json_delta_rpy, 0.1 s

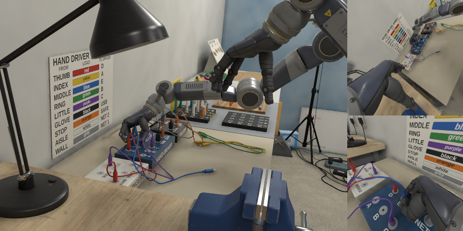R 688 -281 43, 3 57 -82, 100 -1 3, 1, tips 20 35 105, 18 57 108, 6 45 62, -10 43 56, -22 42 51. L 479 169 338, 5 1 -100, -59 81 -2, 96, tips 15 12 123, 21 -106 124, 4 -106 125, -13 -107 122, -28 -104 102. Base. Camera 745 901 500, -15 -95 -28, -99 14 6

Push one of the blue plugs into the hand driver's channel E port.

{"right": {"position": {"x": 1.3, "y": -0.2, "z": 3.7}, "grip": 0.00}, "left": {"position": {"x": 0.6, "y": 0.0, "z": -0.2}}}
